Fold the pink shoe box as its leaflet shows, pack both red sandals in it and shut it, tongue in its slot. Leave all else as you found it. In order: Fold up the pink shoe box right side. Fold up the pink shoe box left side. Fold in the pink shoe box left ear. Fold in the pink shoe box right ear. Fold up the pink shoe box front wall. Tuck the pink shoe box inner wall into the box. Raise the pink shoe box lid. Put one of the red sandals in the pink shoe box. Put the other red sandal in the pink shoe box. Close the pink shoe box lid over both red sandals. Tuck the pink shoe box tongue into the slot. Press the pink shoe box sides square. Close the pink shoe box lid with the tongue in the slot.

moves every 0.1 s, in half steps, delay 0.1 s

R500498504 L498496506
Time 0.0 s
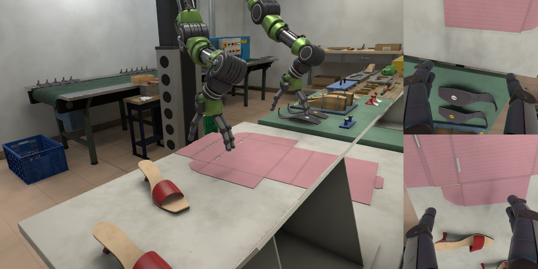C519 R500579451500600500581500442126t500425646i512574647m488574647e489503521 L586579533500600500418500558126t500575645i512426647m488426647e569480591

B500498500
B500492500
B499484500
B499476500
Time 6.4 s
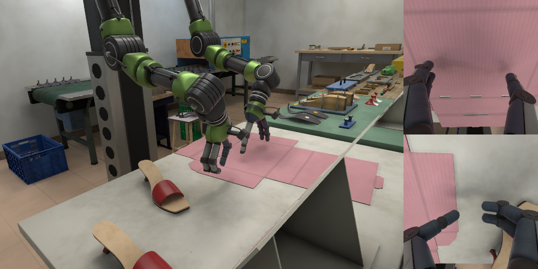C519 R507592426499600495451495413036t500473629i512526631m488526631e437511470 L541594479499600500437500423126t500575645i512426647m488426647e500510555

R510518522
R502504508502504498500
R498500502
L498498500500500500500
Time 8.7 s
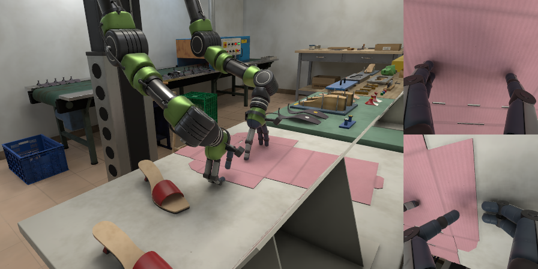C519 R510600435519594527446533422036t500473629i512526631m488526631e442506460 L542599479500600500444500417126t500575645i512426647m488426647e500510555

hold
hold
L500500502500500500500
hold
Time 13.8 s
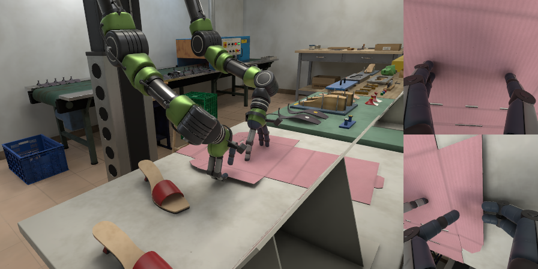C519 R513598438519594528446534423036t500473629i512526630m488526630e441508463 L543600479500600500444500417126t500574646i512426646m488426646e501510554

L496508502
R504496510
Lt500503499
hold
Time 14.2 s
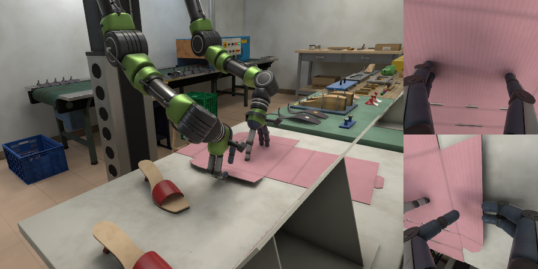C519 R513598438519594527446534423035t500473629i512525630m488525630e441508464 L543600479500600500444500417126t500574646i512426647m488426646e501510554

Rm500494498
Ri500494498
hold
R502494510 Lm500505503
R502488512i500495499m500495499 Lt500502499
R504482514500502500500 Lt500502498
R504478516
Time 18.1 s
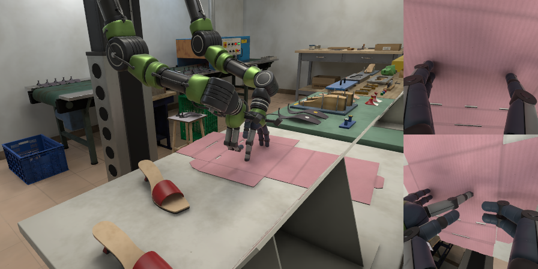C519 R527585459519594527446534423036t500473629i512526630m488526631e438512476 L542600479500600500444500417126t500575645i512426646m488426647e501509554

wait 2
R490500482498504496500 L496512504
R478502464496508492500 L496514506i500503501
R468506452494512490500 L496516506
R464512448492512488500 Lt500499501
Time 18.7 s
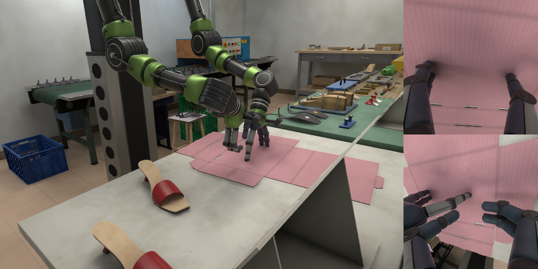C519 R525585456523594526445534424036t500473629i512526630m488526631e435513476 L542600479500600500444500417126t500575645i512426647m488426647e501509554

R466516448490514488500
R468522448490514488500 Li500504501m500503501
R470528450490516488500 Lt500498501
R472534450490516488500
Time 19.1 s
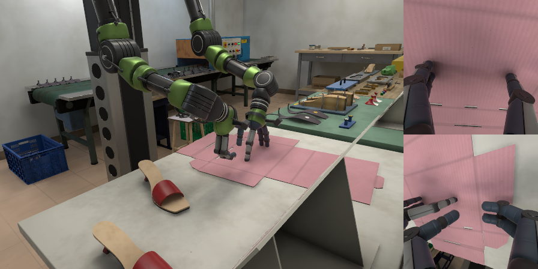C519 R519588446531593519441534427036t500473629i512526630m488526631e430514477 L542600479500600500444500417126t500575646i512426647m488426647e501509554

R470540454492512490500
R470542456492510492500
R474548464
R478550470
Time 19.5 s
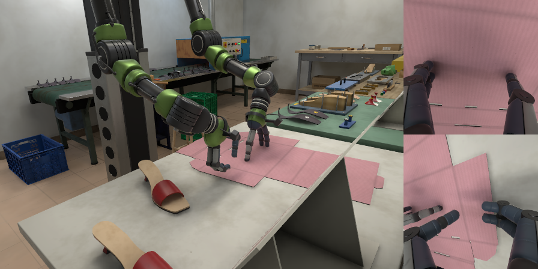C519 R515595438538592512438535430036t500473629i512526630m488526631e429514476 L542600479500600500444500417126t500575646i512426646m488426646e501509554

R488538484
R494520492
Li500504502
Lm500504502
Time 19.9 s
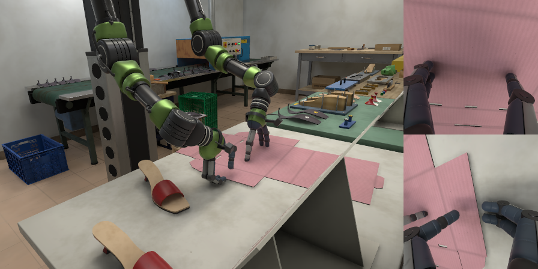C519 R512601435538592511438534430035t500473629i512526630m488525630e430513473 L542600479500600500444500417126t500575646i512426646m488426646e501509554

hold
hold
R500498504m500502501
R500498506
R500496510502500500500 Li500505502
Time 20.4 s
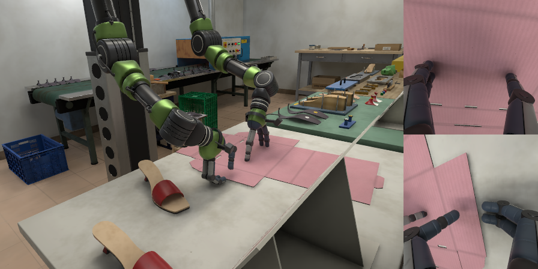C519 R512601435538592511437534430036t500473629i512526630m488526631e430514473 L542600479500600500444500417126t500575646i512426647m488426647e501509554

R500496510m500502501
R502496510 Lt500498500
Rm500500499
R504498506m500499499
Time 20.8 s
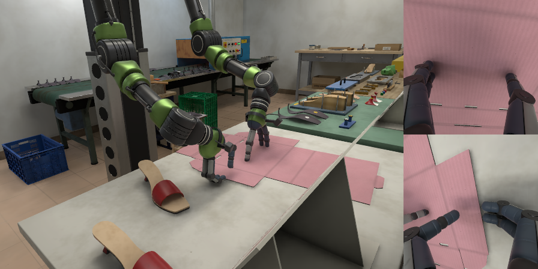C519 R513600437538592512437535430036t500473629i512526630m488527631e430514474 L542600479500600500444500417126t500575645i512426647m488426647e501509554

R504498506
R504498508 Lt500498501
L496514506
R502500506
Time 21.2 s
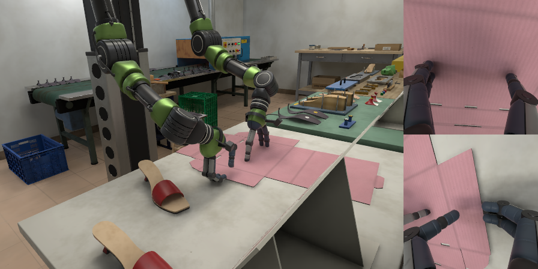C519 R513600437538592511437535430037t500473629i512526630m488528631e429514475 L542600479501600500444501417126t500575645i512426647m488426647e501509554

hold
Rm500497500
Lm500505501
Rm500495499
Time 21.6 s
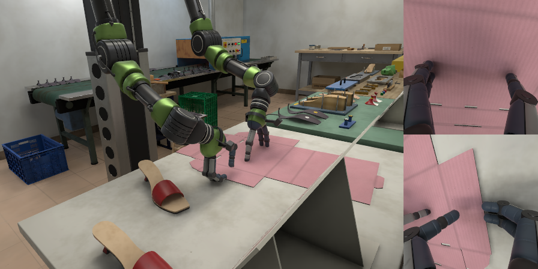C519 R513600438538592511437535430037t500473629i512526630m488529631e429514475 L542600479500600500444501417126t500575645i512426647m488426647e501509554

Lt500498502
R502500502500504500500m500494499
R502500504498512498500 Li500506501
R504500504496518498500m500493498 Lm500504502
R504500504496522496500
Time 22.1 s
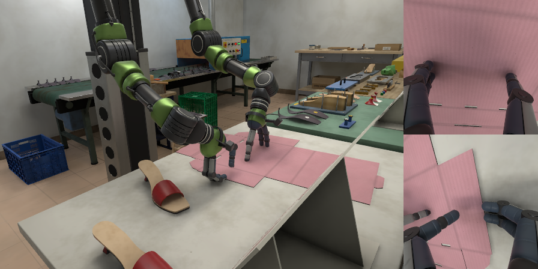C519 R513600437538592510436534431037t500473629i512526630m488529631e429514475 L542600479500600500444500417126t500575646i512426646m488426646e501509554

R504498506498520496500m500491498
R504494506 Li500505502
R504490508m500490497 Lt500498500
R506486508m500488496 Li500505503
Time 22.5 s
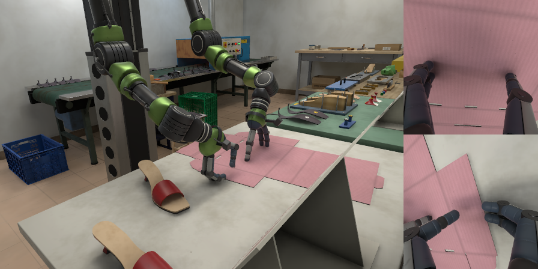C519 R513600437541591504430534438038t500473629i512526630m488530632e425516480 L542600479500600500444500417126t500575646i512426646m488426646e501509554

R506486508 Lm500505503
R506484508m500487495
R506484508m500486495 Lt500499500
R506482510 Lm500506502
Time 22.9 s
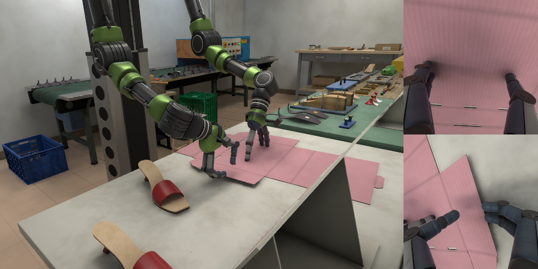C519 R514597437541591504429534438038t500473629i512526630m488530631e424516481 L542600479500600500444500417126t500574646i512426647m488425647e501509554

R506486510m500486496 Lm500507502
Rm500486496
Rm500486496
R504500508m500485496 Lt500500501i500506502
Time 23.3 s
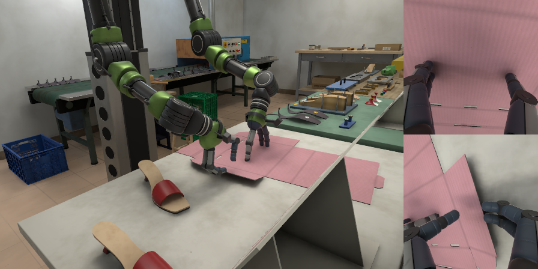C519 R514595438541591504429534438037t500473629i512526630m488528631e424516482 L543600479501600500444500417126t500574645i512426647m488425646e501509554

hold
hold
Rm500485496 Lm500507502
R504502508i500491504
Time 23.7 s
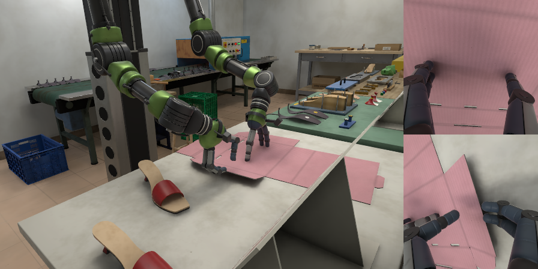C519 R514594437541591504429534438036t500473629i512526630m488527630e424516482 L543600479500600500444500417126t500575646i512426647m488426646e501509554

Ri500494505
Ri500496505
Ri500502505 Lt500500499
Ri500505505 Lm500507503
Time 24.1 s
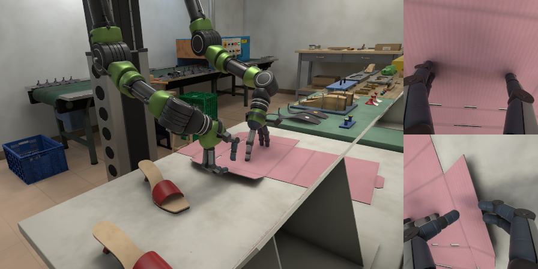C519 R514594437541591504429534438034t500473629i512521636m488527630e424516482 L543600479500600500444500417126t500575646i512426647m488426646e501509554

Ri500506505
Ri500506505
Ri500506504 Lt500501500m500508503
Ri500507504
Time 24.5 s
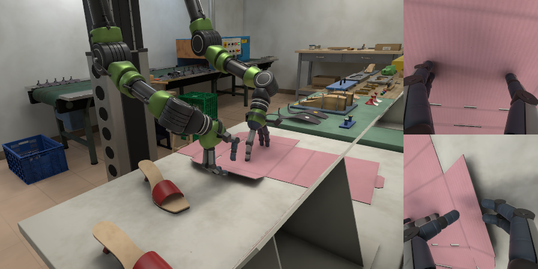C519 R514594437541591504429534438037t500473629i512529643m488526630e424516482 L543600479501600500444500417126t500575645i512426646m488425646e501509554

Ri500507504
Li500507502
Lt500501500
Lm500508503
Li500506503
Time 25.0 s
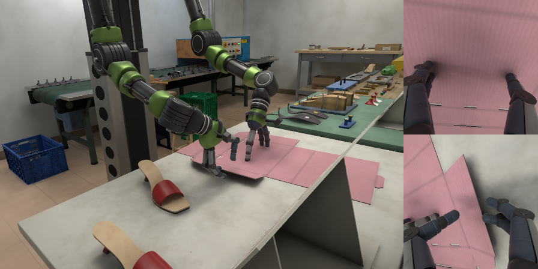C519 R514594437541591504429534438041t500473629i512536647m488526630e424516482 L543600479500600500444500417126t500575646i512426646m488426646e501509554

hold
R504502508504496502500 Lt500501500m500508503
R504504508510490506500
R506504510514482508500
R506504510518478510500 Lm500508503
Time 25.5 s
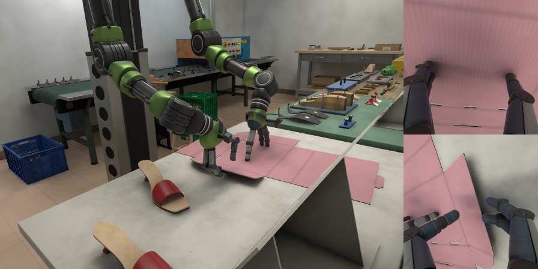C519 R514595438538592509432534436041t500473629i512536647m488525630e426515479 L543600479501600500444500417126t500575646i512426647m488426647e501509554

R506504510518478510500
R508504508518478512500
R508502508518478512500
R506502510518476512500
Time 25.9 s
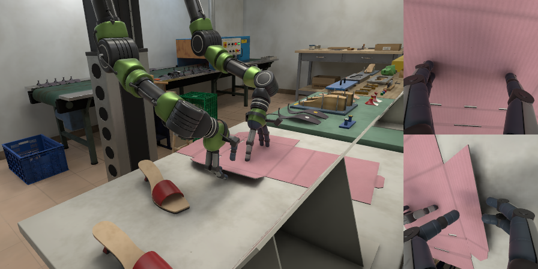C519 R514595438531593521437536431040t500473629i512536647m488525630e432513472 L543600479500600500444500417126t500575646i512426647m488426647e501509554

R506502510518476510500 Lm500509503
R506502508518476510500
R506502508516482508500 Lt500502499i500507502
R506500508510490506500
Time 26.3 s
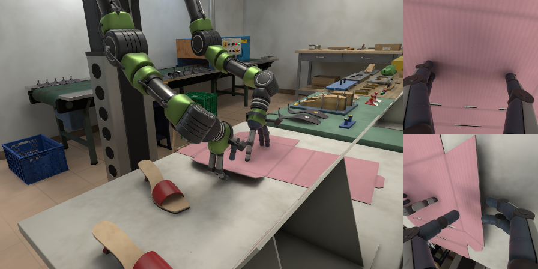C519 R514595439520591535446540426040t500473629i512536647m488524629e444506460 L543600479501600500444500417126t500575646i512426647m488426647e501509554

hold
Li500506502
hold
Lt500501499
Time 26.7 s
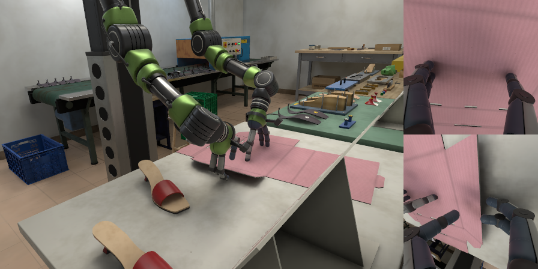C519 R514595439518591537446541426039t500473629i512536647m488523629e445504458 L543600479501600500444500417126t500575646i512426647m488426647e501509554

hold
Ri500492500
Ri500487500
hold
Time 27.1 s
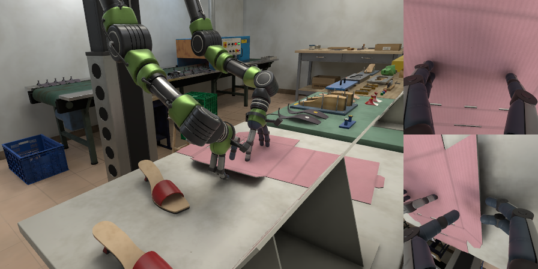C519 R514595439518591537446541426036t500473629i512530647m488523628e445504458 L543600479501600500444501417126t500575645i512426647m488426647e501509554

Li500506502
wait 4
Lt500501500
hold
hold
Rm500511498
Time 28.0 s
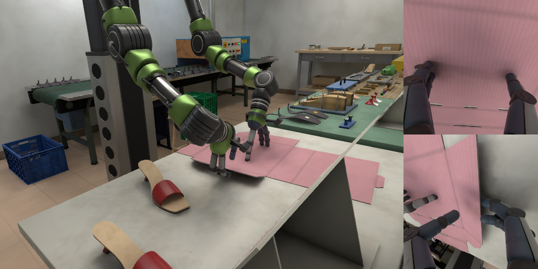C519 R514595439518591537446541426033t500473629i512523647m488522628e445504458 L543600479501600500444500417126t500575645i512426646m488426647e501509554

Rm500519505 Li500505502
R504502506m500520504
Ri500498499m500507505
Ri500496499m500499505 Lm500508503
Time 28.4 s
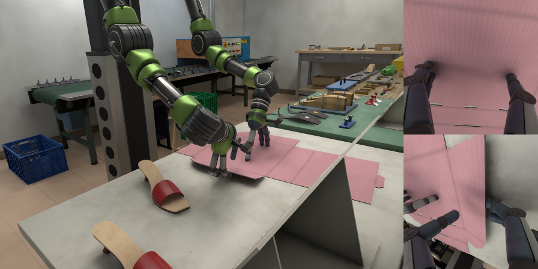C519 R515595440518591537446541426042t500473629i512525647m488540633e446504458 L543600479501600500444501417126t500576645i512427647m488427647e501509554

Ri500495499m500496505
Ri500494499m500499505
Ri500493499m500502504
Lm500508503
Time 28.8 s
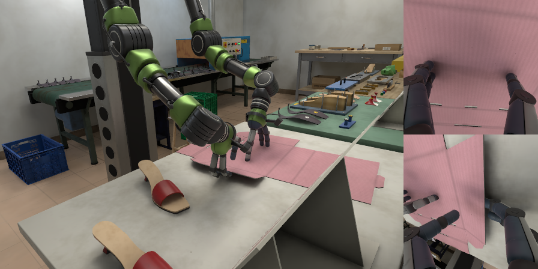C519 R515595440518591537446541426040t500473629i512522647m488538638e446504458 L543600479501600500444501417126t500575645i512426647m488426647e501509554

Ri500495499
Ri500498499 Li500504502
Ri500500499
Ri500502499
Ri500504500 Lm500508503
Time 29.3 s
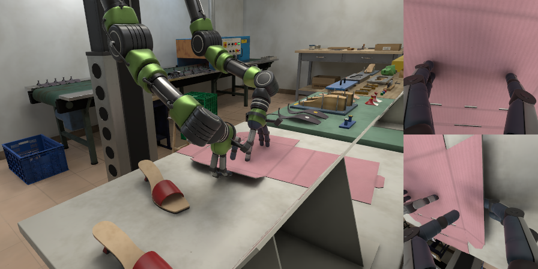C519 R515595440518591537446541426041t500473629i512521646m488540640e446504458 L543600479501600500444500417126t500575645i512426647m488426647e501509554

R498496502496500498500i500504500 Lt500500501
R498490502488500494500i500503501
R498484506484500492500i500500501
R502480510i500497501
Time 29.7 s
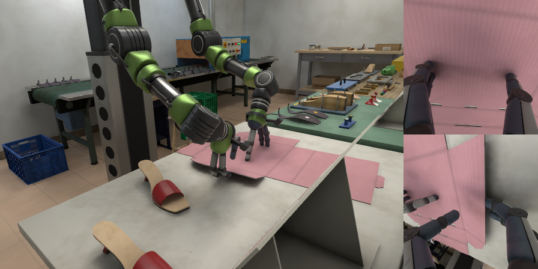C519 R515595440520592534447539425043t500473629i512527647m488540640e444506460 L543600479500600500444500417126t500575646i512426647m488426647e501509554

R506480512i500492500 Lt500500499i500504501
R510480516i500488498
R512478518i500485496 Lm500507502
R512476520i500485494
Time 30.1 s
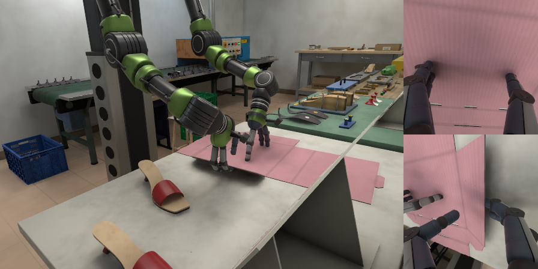C519 R516591442521593531448537423041t500473629i512523648m488540640e439509466 L543600479500600500444500417126t500575646i512426647m488426647e501509554

R510476522i500489494
R512478522i500495496 Lm500508503
R512480522i500503499
R514482522i500511502
